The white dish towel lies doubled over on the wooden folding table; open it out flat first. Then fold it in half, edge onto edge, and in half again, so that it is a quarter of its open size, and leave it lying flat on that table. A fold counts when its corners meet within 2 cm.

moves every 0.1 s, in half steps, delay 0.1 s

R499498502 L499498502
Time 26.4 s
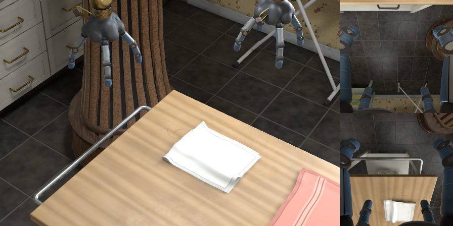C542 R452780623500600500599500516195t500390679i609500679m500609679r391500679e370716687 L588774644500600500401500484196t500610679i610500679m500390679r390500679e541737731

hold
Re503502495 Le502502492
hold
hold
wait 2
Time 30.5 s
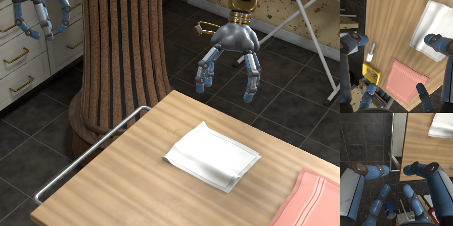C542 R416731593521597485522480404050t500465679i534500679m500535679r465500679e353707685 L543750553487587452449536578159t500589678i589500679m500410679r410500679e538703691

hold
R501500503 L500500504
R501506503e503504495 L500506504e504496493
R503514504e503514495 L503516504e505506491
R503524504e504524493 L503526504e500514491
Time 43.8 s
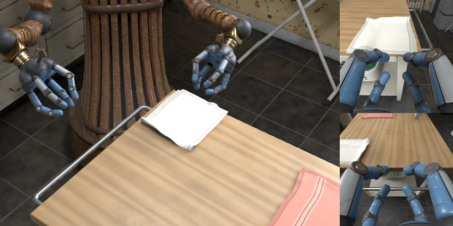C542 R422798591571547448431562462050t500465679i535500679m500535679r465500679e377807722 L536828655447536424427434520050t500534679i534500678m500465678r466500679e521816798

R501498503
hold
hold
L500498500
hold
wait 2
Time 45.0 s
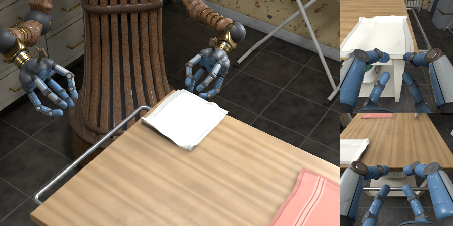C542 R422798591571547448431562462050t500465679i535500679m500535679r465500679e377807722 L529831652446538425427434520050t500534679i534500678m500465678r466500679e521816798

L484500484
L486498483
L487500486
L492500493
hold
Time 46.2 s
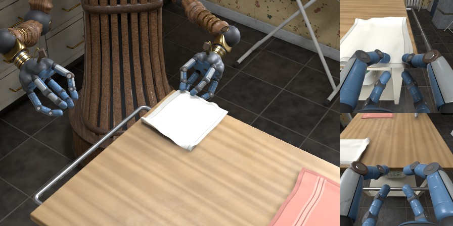C542 R422798591571547448431562462050t500465679i535500679m500535679r465500679e377807723 L524831647446538425427434520042t500530679i531500679m500468678r470500679e521816795

Lt500495500i496500500m500504500r505500500
Lt500495500i496500500m500504500r505500500
Lt500495500i495500500m500504500r505500500
Lt500495500i495500500m500504500r505500500
Lt500495500i495500500m500504500r505500500
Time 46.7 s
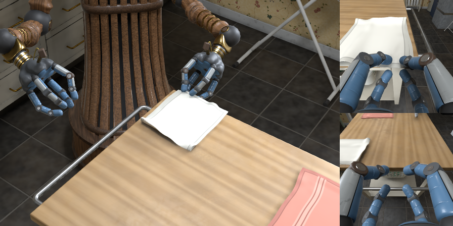C542 R422798591571547448431562462050t500465679i535500679m500535679r465500679e377807723 L524831647446538425427434520029t500522679i525500679m500474679r476500679e521816795

Lt500495500i495500500m500505500r505500500
Lt500495500i495500500m500505500r506500500
Lt500495500i495500500m500505500r506500500
Lt500494500i495500500m500505500r506500500
L500500500t500495499i494500500m500505500r507501499
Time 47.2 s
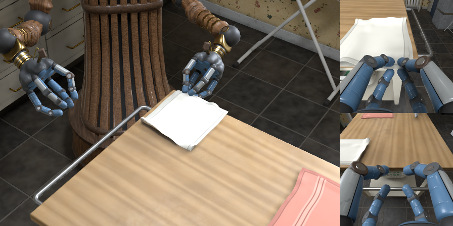C542 R422798591571547448431562462050t500465679i535500679m500535679r465500679e377807723 L524831647446538425427434520017t500517680i518500679m500480679r483499680e521816795

Lt500498499i494500500m500505500r508501499
Lt500499498i494500499m500506500r508502498
Li492500498m500506499r509502499
Li497500498m500507499r510501500
L499502502i497499498m500507499r510501499
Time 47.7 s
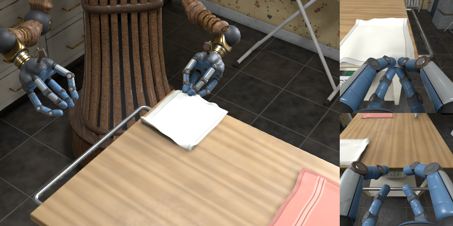C542 R422798591571547448431562462050t500465679i535500679m500535679r465500679e377807722 L525831647446537425427434520013t500518680i515501681m499486680r489499682e521816795

Lm501508499
Lm500510500r507501497
Lm500510499
Lt500491496i488498494m500516492r516500492
Lt500479488i471498481m499532475r536500478
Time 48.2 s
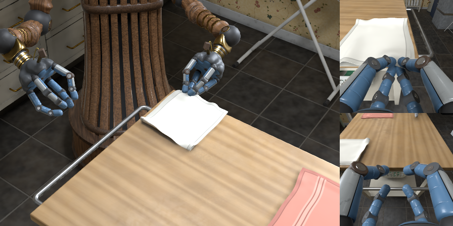C542 R422798591571547448431562462050t500465679i535500679m500535679r465500679e377807722 L525831647446537425427434520010t500518680i516502680m501489684r490500684e521816795

Lt500468478i457498466m499546458r552500461
Lt500466475i455497461m500549453r556500454
Li460495465m499547456
Lt500469477m498545458
hold
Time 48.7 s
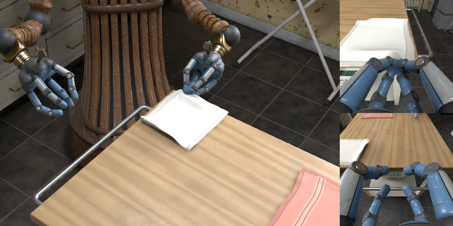C542 R422798591571547448431562462050t500465679i535500679m500535679r465500679e377807722 L524831647446537425427434520001t500514678i508505676m502493679r492500683e521816796

Lm496543461
Li461495466m496543460
hold
Lm496544460
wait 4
L500502500
L500502500498500499500
hold
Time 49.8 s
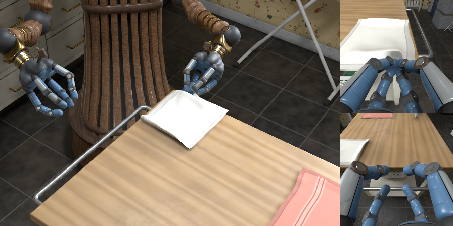C542 R422798591571547448431562462050t500465679i535500679m500535679r465500679e377807722 L524831647446537425427434520000t500514678i508505676m504494679r492499683e521816795

hold
hold
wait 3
L497492496
L493482492503500499500
L486474483
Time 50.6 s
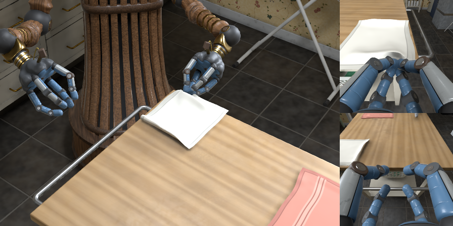C542 R422798591571547448431562462050t500465679i535500679m500535679r465500679e377807722 L524830647446537425427434520000t500514678i509505676m504494679r492498683e521816795

L480466475502502497500
L472456464502500497500
L461452451501500498500
L467462457505500496500t500472480i462495470m495542464r551503460
R503498502 L476460469505498496500t500477485i469495477m495535472r543503469
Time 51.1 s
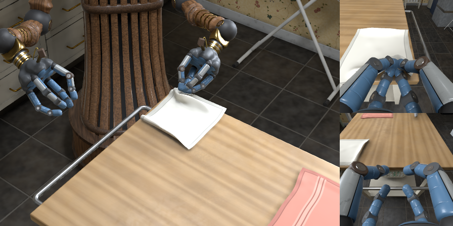C542 R421799590571547448431562463050t500465679i535500679m500535679r465500679e377807723 L518821639446542427425436518000t500513678i509505676m505494679r493497682e522817787

L481460473506498497500t500482489i476495484m495528480r535503478
Re493498501 L483462477506500497500t500486492i481495489m495523485r529503483
R501498503 L488476484i481495488
hold
Lm494524484
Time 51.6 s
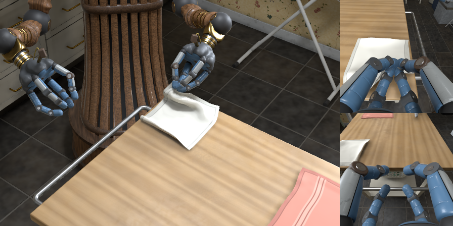C542 R422798591571547448431562462050t500465679i535500679m500535679r465500679e376807723 L514813632448547429423438514002t500514679i510505677m506493679r493497682e522817776

R501498503
L501498503i480495488
L503502506
L513518518497500501500
L523532533494500503500
L528538541492500507500
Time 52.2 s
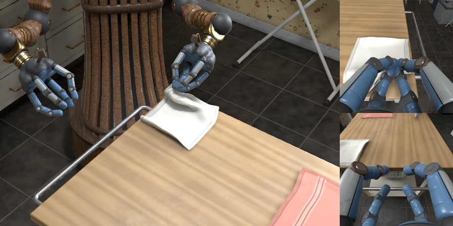C542 R422799591571547448431562462050t500465679i535500679m500535679r465500679e376807723 L515815634448547429423438515002t500514679i510505677m506493679r493497682e522817778

L528540541492500507500
L529540539491500504500
L525538537493500505500
L520532530495500504500
L513524521
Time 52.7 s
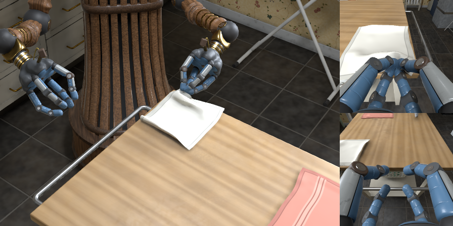C542 R422798591571547448431562462050t500465679i535500679m500535679r465500679e376807723 L522826644446539425427435520002t500515679i510505677m506493679r493497682e522816792

L511528517t500483490i478494486m494526482r531502481
L511532517t500479487i473494482m493530478r535501477
R502498501 L508528514t500475484i469493478m493534474r540501472
L503504504t500481488i476494484m493527480r532502479
Lt500484490i480494487m493523484r527502483
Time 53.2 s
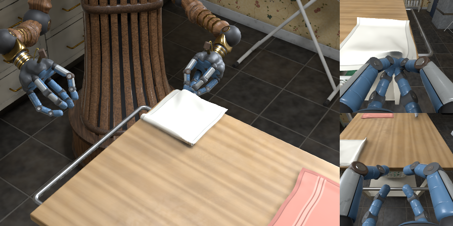C542 R422799591571547448431562462050t500465679i535500679m500535679r465500679e376807723 L525832648446537425427434520003t500516679i510506677m507493679r495498682e521816796

R501498503
R501498503
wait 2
Li480496488m496524485
Lt500489493i487496492m496516489r519502489
Lt500501497i503496498m496497496r498502496
Lt500512499i517496501m496479501r480502497
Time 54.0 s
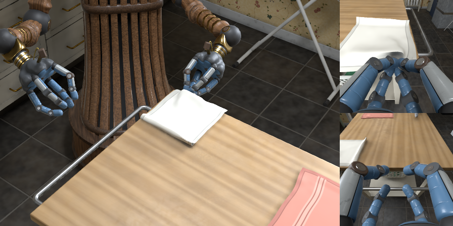C542 R422798591571547448431562462050t500465679i535500679m500535679r465500679e376807723 L525832648445538425427435520004t500516679i510506677m508492679r495498682e521816796

Lt500514501i521496503m496479501r475502498
Lt500513501i518496503m495484501r476501499
Lt500505500i508498501r488501500
Lt500501500m497497500r496500500
hold
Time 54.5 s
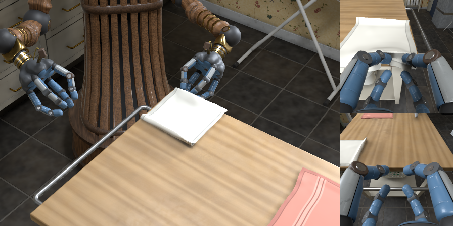C542 R422798591571547448431562462050t500465679i535500679m500535679r465500679e376807723 L525832648445538425427435520040t500531678i529501678m501472678r470500678e521816796

Lt500498499i496499499m499504499r503500499
Lt500493497i489499496m500512495r511500496
Lt500488495i483500492m500518492r517500492
Lt500502502i504500502m500495502r497500502
Lt500506503
Lr489500505
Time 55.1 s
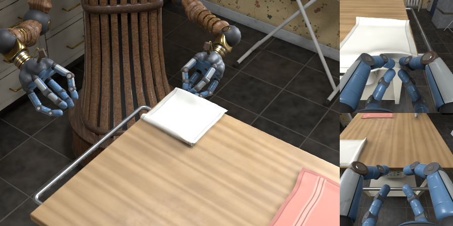C542 R422798591571547448431562462050t500465679i535500679m500535679r465500679e376807723 L525832648445538425427435520020t500522676i518500674m500483674r481500674e521816796

L503498506
L505498512
L507498516i501500500
L506496517
L505494519
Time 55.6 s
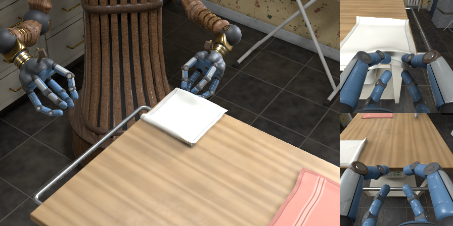C542 R422798591571547448431562462050t500465679i535500679m500535679r465500679e376807723 L526831650446538425427435520040t500529679i529500679m500470679r470500679e521816797

L505494519
L507492520
L504492521
L503494515
hold
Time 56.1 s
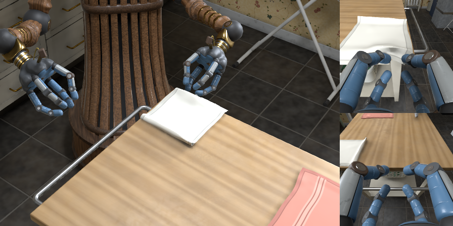C542 R422798591571547448431562462050t500465679i535500679m500535679r465500679e376807723 L527830655446538425427435520040t500530679i530500679m500470679r470500679e520815801

hold
R544504508503496504500
R585508515504492509500
R601508520505490512500
R599508519507490513500
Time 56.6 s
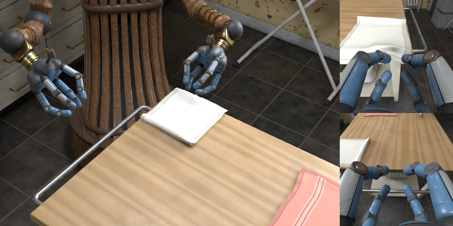C542 R432800592571550451431561461050t500465679i535500679m500535679r465500679e378807721 L527830656446538425427435520040t500530679i530500679m500470679r470500679e520815802

R599508519508490511500
R597508519506490510500e512488470
R597508519505490512500e511486467
R597508519505492512500e516484463
R597508519506492510500
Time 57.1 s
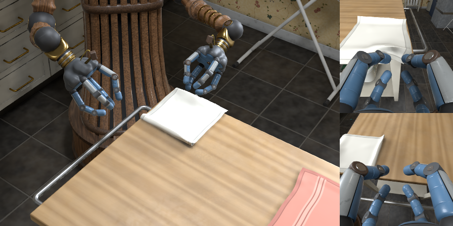C542 R459803597569561462428555458050t500465679i535500679m500535679r465500679e382804714 L528830656446538425427435520040t500530679i530500679m500470679r470500679e520815802

R596508517506490510500
R598508518506490510500 L499498502
R597508519505490512500
R591512518505490512500e529472452
R582516518504492509500e529474456
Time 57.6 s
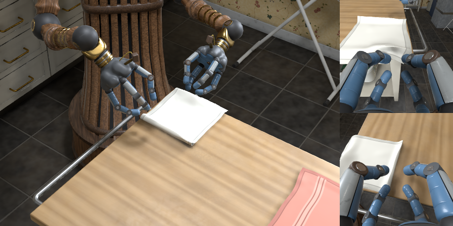C542 R486806601565571472426550455050t500465679i535500679m500535679r465500679e390798702 L528830656446538425427435520040t500530679i530500679m500470679r470500679e520815802

R568522517504492509500
R558528516502492508500
R550532514501492507500
R545536514501494507500
R544536515503494506500
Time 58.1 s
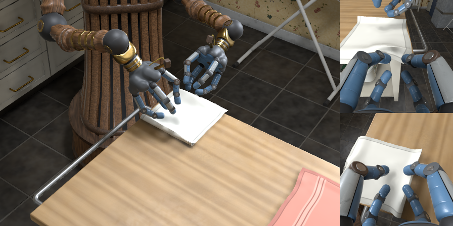C542 R505814605560578480426545450050t500465679i535500679m500535679r465500679e398793693 L528830656446538425427435520040t500530679i530500679m500470679r470500679e520815802

R542532514503494506500
R525518509500496504500
R506506506
hold
L499498502500498500500
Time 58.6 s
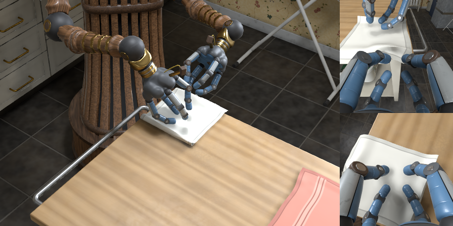C542 R514821608557581484426542448050t500465679i535500679m500535679r465500679e403791691 L528830656445538425427435520040t500530679i530500679m500470679r470500679e520815802

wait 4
R497498501
hold
hold
hold
R496500503
R496506503
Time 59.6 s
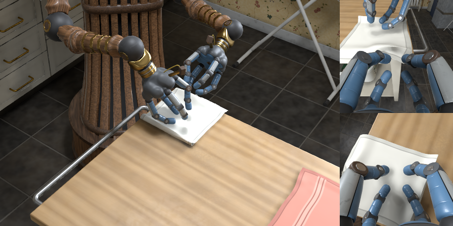C542 R514821608557581484426542448050t500465679i535500679m500535679r465500679e403791691 L528830656446538425427434520040t500530679i530500679m500470679r470500679e520815802

R499512502
R499514502
R498512503
R498514503
R498512499
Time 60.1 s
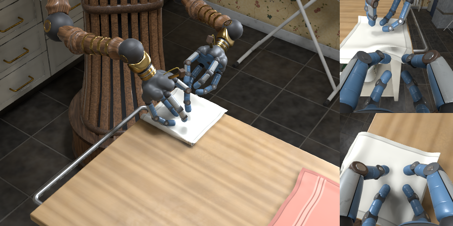C542 R514824608557581484426542448049t500465679i535500679m501534678r467499678e403792692 L528830656446538425427434520040t500530679i530500679m500470679r470500679e520815802

R498508492m497503502r497502502
R496506486m497505502r495503502
R495506484m497507503r495504503
R495506484m498508503r494505503
R495506484500500500500m498509504r494506503
